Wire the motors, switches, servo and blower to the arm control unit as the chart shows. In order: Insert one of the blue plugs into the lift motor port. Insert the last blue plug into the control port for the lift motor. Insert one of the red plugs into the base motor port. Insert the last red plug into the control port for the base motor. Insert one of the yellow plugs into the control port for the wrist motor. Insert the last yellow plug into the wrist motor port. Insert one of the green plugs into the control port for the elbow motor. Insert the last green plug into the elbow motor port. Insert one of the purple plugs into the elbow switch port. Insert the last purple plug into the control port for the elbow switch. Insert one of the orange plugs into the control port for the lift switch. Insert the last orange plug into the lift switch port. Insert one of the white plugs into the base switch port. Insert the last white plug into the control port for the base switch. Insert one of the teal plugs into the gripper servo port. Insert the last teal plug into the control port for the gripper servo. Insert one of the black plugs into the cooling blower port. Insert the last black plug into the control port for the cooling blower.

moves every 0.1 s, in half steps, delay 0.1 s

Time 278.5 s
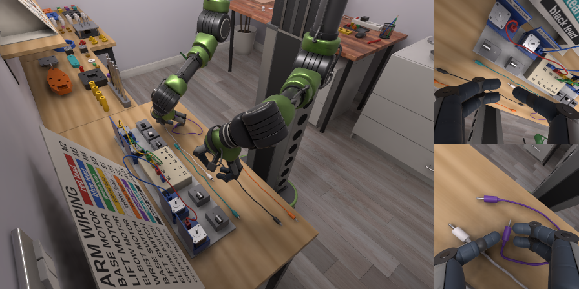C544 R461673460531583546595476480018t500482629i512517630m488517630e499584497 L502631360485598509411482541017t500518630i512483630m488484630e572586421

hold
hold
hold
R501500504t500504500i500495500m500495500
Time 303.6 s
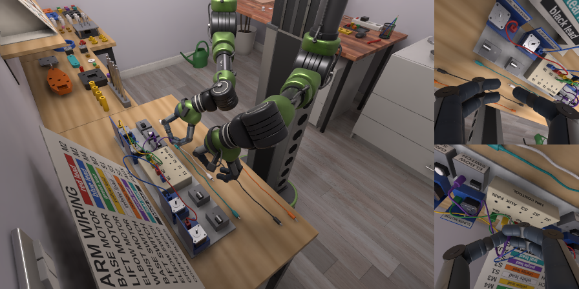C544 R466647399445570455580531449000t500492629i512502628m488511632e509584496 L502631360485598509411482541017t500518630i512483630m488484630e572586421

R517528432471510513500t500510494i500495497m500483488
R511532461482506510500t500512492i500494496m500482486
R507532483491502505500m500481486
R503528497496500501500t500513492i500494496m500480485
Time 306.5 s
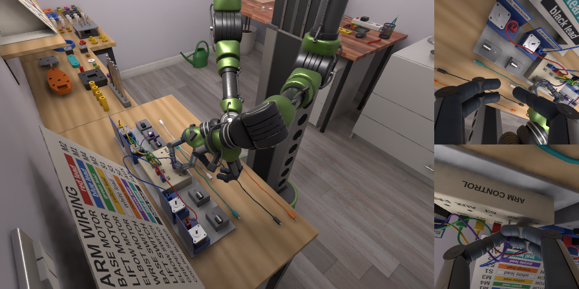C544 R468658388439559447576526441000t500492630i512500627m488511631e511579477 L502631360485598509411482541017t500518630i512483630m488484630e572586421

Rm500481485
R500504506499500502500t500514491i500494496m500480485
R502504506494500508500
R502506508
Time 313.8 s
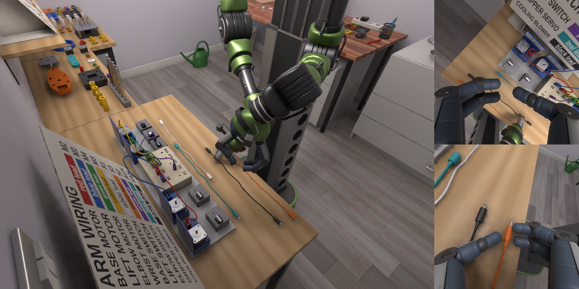C544 R508674427461576552553472580011t500486629i512514631m488515631e518580481 L517619354484596475405491529017t500518630i512483630m488484630e581584438

Rt500504501i500495500m500495500
Rt500504501i500495500m500495500
Rt500505500i500495500m500495500
Rt500505500i500495500m500495500
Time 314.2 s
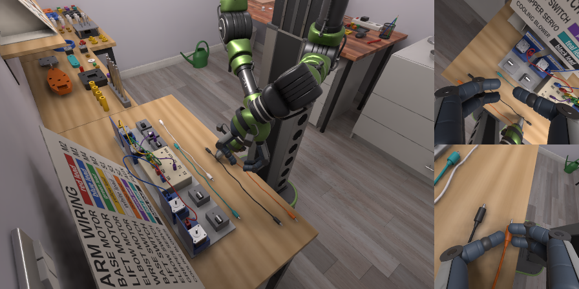C544 R508674427461576552553472580004t500490630i512509631m488513631e518580481 L517619354484596475405491529017t500518630i512483630m488484630e581584438

Rt500500499i500495500m500499500
Rt500505496i500496497m500494497
Rt500511491i500493494m500489494
Rt500515488i500491492m500485491
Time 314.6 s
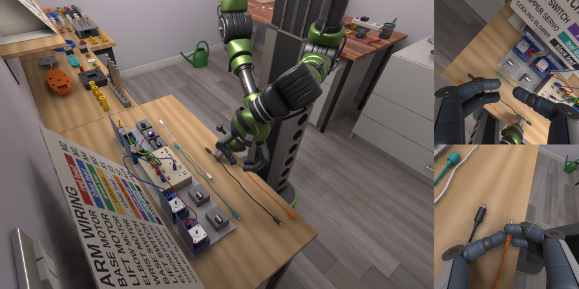C544 R508674427462576552553472580000t500494627i512504628m488514631e518580481 L517619354484596475405491529017t500518630i512483630m488484630e581584438

Rt500512492i500492495
Rm500484491
hold
Rm500483491
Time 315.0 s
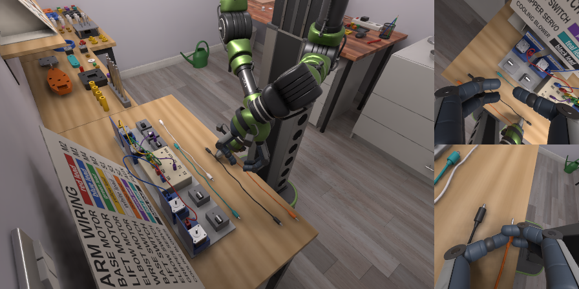C544 R508674427461576552553472580000t500495626i512501627m488514631e518580481 L517619354484596475405491529017t500518630i512483630m488484630e581584438

R499494502
R499484502
R499470502t500509495i500496498m500484491
R501458504t500506498i500498500m500487493
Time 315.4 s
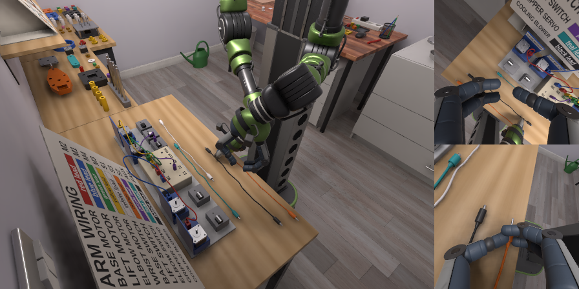C544 R507671427461576552553472580000t500495627i512501627m488513631e517581483 L517619354484596475405491529017t500518630i512483630m488484630e581584438

R501460504t500502501i500501501m500490495
R501468504t500502500m500490494
R501482504t500503499
R501490502t500505498i500498499m500489493
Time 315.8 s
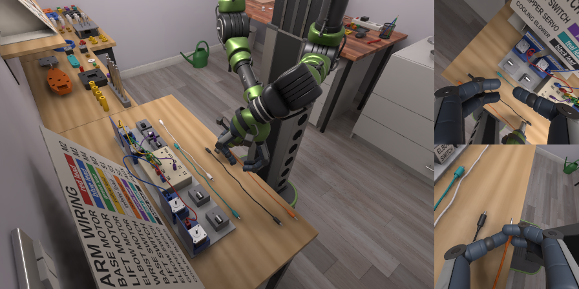C544 R508666427461576552553472580000t500494628i512503628m488513632e516582487 L517619354484596475405491529017t500518630i512483630m488484630e581584438

hold
hold
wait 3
R497498505494502500500
R493496511485506500500t500504499
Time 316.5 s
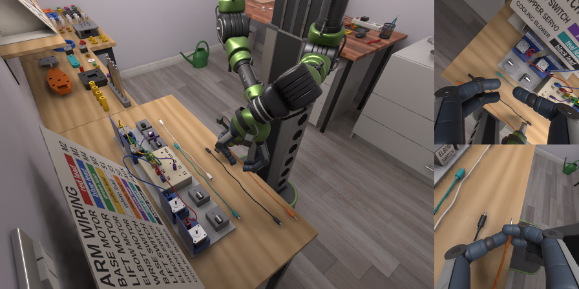C544 R508666427461576552553472580000t500494628i512502628m488513632e516582487 L517619354484596475405491529017t500518630i512483630m488484630e581584438

R487488519472512498500
R480480525461516497500
R471466534451522496500
R465454542443526497500m500487492
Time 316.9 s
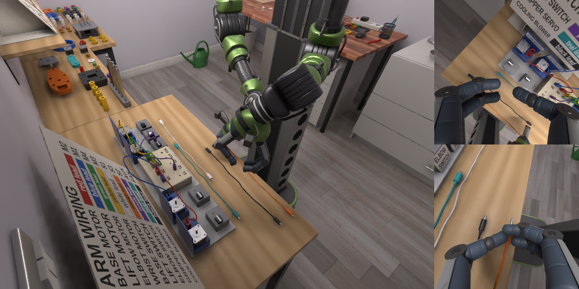C544 R505664429466585541559486579000t500494629i512502629m488513632e512585502 L517619354484596476405491529017t500518630i512483630m488484630e581584438

R460444548439532498500t500506497i500497498m500486491
R458440553439534498500t500508496i500495497m500485490
R454438554439536498500t500509494i500494496m500484488
R453438550439536498500t500510493i500494495m500482487
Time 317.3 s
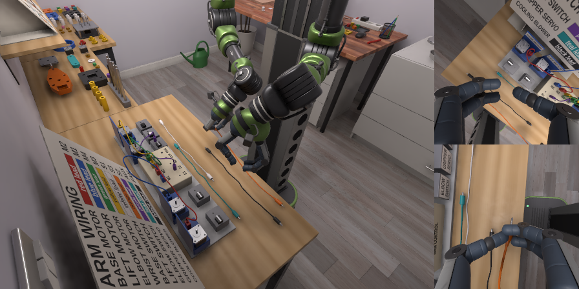C544 R498654437473595513573512567000t500495628i512502628m488513632e505585526 L517619354484596475405491529017t500518630i512483630m488484630e581584438

R455444537441538497500t500512492i500493495m500481486
R458454519442538495500t500511493
R464468492443540492500t500512493
R468480470445542490500
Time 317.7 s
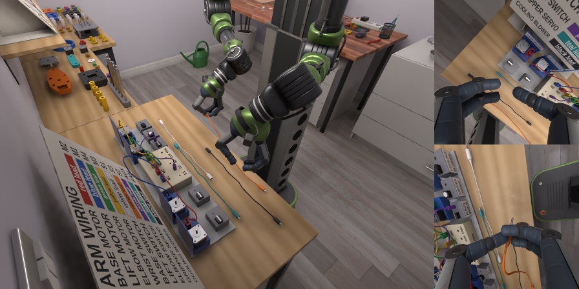C544 R490645442474595483587530540000t500495628i512500627m488513632e503581542 L517619355484596475405491529017t500518630i512483630m488484630e581584438

R468490451446542487500
R467494441446542487500
R462498432448538489500
R460500422453536489500
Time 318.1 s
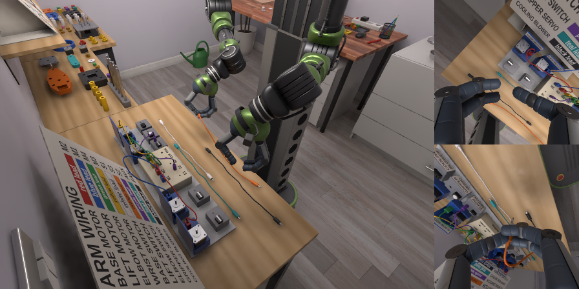C544 R483643431473586456595531501000t500495628i512500627m488513632e505582540 L517619354484596475405491529017t500518630i512483630m488484630e581584438

R454506410458532494500t500508496i500496497m500482487
R449512396465530496500
R442516386475526499500t500509495i500495496m500481486
R438518381482522501500t500511494i500493496m500480485
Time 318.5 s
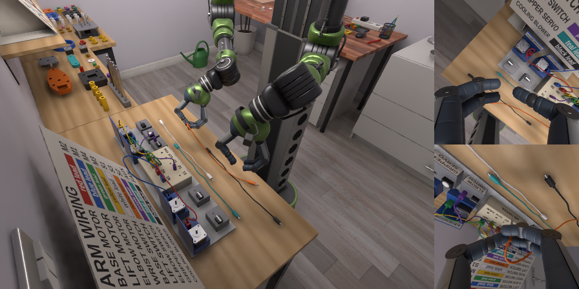C544 R474645413466575443594525477000t500495628i512501627m488513632e508585524 L517619354484596475405491529017t500518630i512483630m488484630e581584438

R443522394486518502500
R451526417488514502500
R467532447
R481534472496504501500
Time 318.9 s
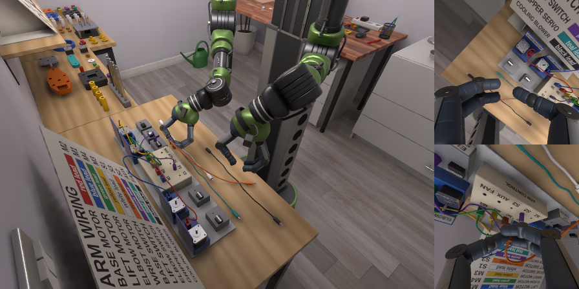C544 R464649397460570441591524466000t500495628i512500628m488513632e508585505 L517619354484596475405491529017t500518630i512483630m488484630e581584438

R493530492
R498524501t500509495i500495496
Rt500505498i500498498m500483487
R501506502t500502500i500500499m500486490
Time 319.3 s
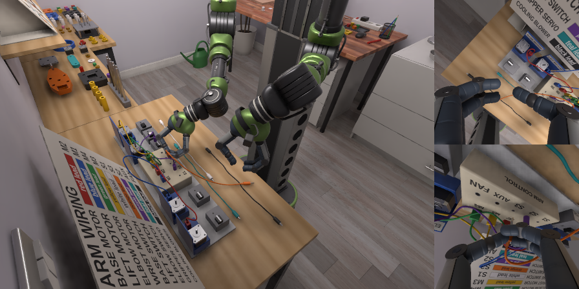C544 R463654395459570441591524466000t500495628i512500628m488513632e508585501 L517619354484596475405491529017t500518630i512483630m488484630e581584439

hold
Rt500503500
Ri500499499
hold
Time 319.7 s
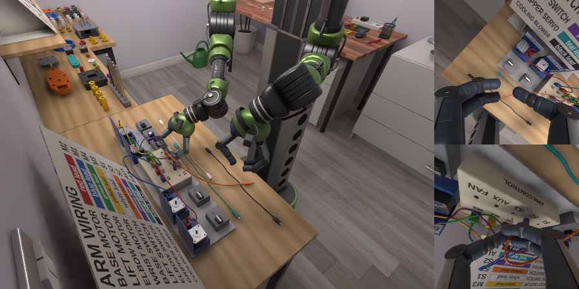C544 R463654395459570441591524466000t500494629i512501628m488513632e508585501 L517619354484596475405491529017t500518630i512483630m488484630e581584439

hold
R501502502498500501500
R501506502494502502500
R501508502
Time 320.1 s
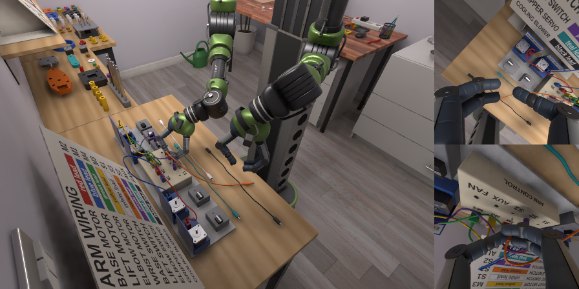C544 R463655395459570441591524466000t500493630i512502628m488513632e508585501 L517619354484596475405491529017t500518630i512483630m488484630e581584439

R501506502494500502500
R501506502
R501506504
R501504502
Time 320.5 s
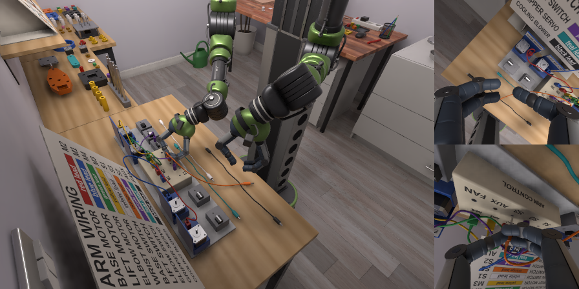C544 R463656395458567439590524465000t500493630i512502628m488513632e508585500 L517619354484596475405491529017t500518630i512483630m488484630e581584439

R501504502
R501504502
R501504502
R501504502
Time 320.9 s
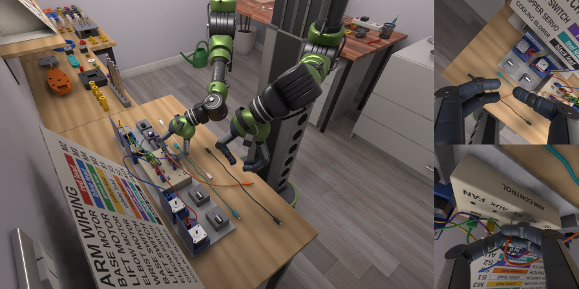C544 R463657395458567439590524465000t500493630i512502628m488513632e508585500 L517619354484596475405491529017t500518630i512483630m488484630e581584439

R501506504
hold
R501504504t500506497i500498498
Rt500508496i500497498m500485489
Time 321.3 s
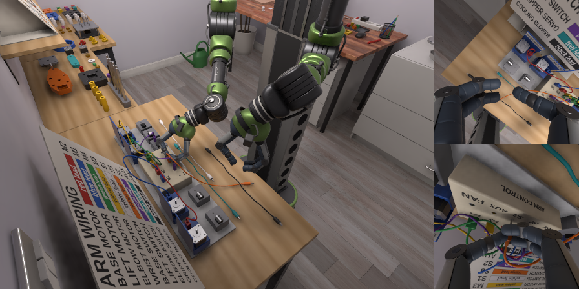C544 R463658395458567439590524465000t500493630i512502628m488513632e508585500 L517619354484596475405491529017t500518630i512483630m488484630e581584438

R501504502t500509495i500495497m500483488
Rt500511494i500494496m500482487
Rt500512492i500493495m500481486
Rt500513492i500493495m500480485
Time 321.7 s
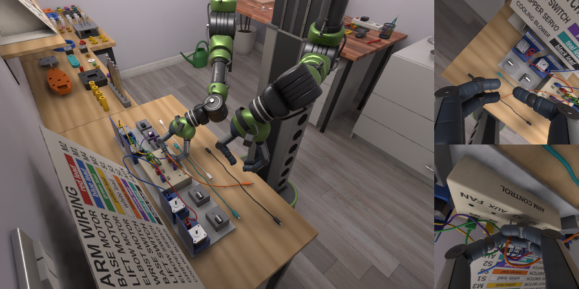C544 R463658395458567439590524465000t500494629i512501628m488513632e508585499 L517619354484596475405491529017t500518630i512483630m488484630e581584438

hold
R502504506497500503500t500512493
R502504508492500507500
R504506507492500507500
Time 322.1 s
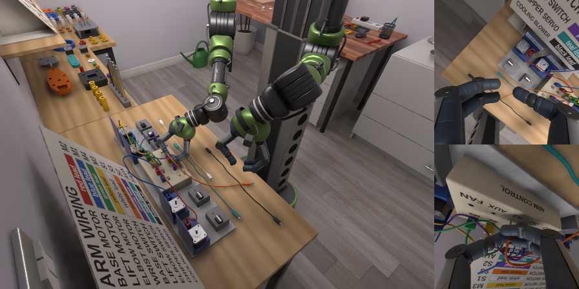C544 R463658395457565437590524464000t500494629i512500628m488513631e508585499 L517619354484596475405491529017t500518630i512483630m488484630e581584438

R504510505
R501512504
R501514504
R501512504506500494500
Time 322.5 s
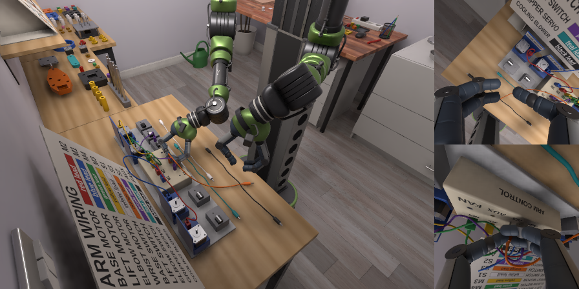C544 R463659395456563436590525463000t500494629i512500628m488513631e508585499 L517619354484596475405491529017t500518630i512483630m488484630e581584438

R501514504515500489500
R499516504521500485500
R502518506519500486500
R502518506
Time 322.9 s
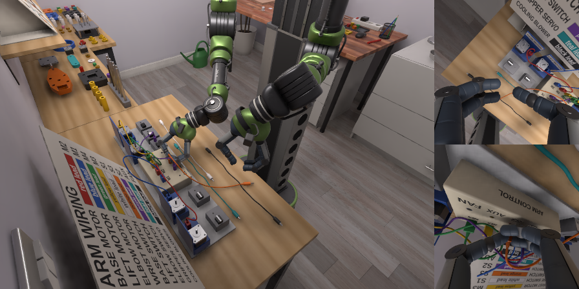C544 R463659395461571441591522465000t500494628i512500627m488513631e507585498 L517619354484595475405491529017t500518630i512483630m488484630e581584438

Rt500515488m500483491
hold
R502516506504500499500
hold
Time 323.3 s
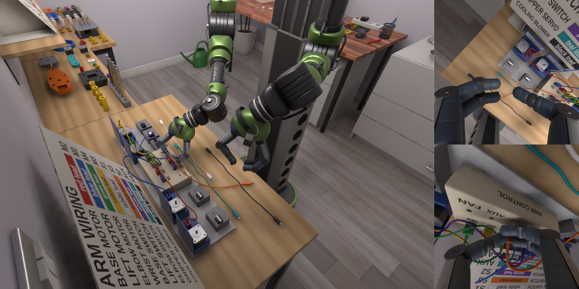C544 R463660395462572443591521465000t500494627i512499627m488513631e507585498 L517619354484596475405491529017t500518630i512483630m488484630e581584438

hold
R500510506
R495506506
R495504506
R497506505
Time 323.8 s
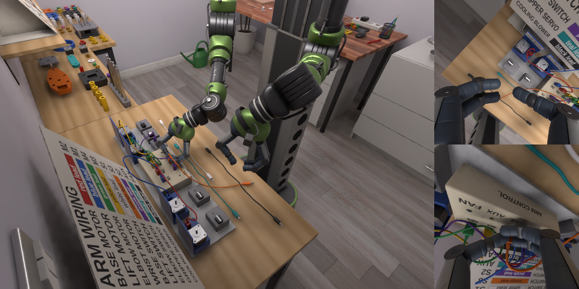C544 R463660395462573443592521466000t500495627i512499627m488513631e507585498 L517619354484596475405491529017t500518630i512483630m488484630e581584438

R499512504
R499518504
R499520504
R500522506
